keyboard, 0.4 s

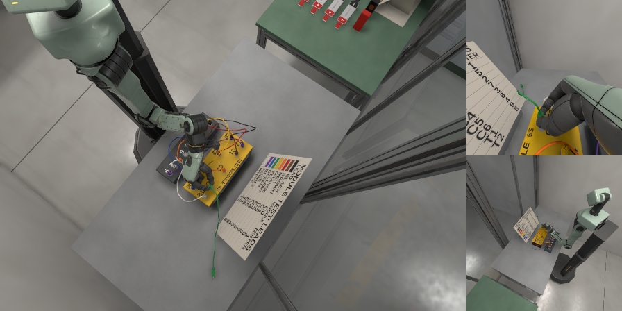R -95 1132 135, 46 79 -41, -67 -1 -75, 0, tips 19 43 148, 22 68 150, 8 54 75, -14 52 67. Base. Camera 1289, 0 98 22, 100 0 0

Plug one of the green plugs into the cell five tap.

> f4 thumb -6 -16 10 index -3 14 10 ring 0 0 -1
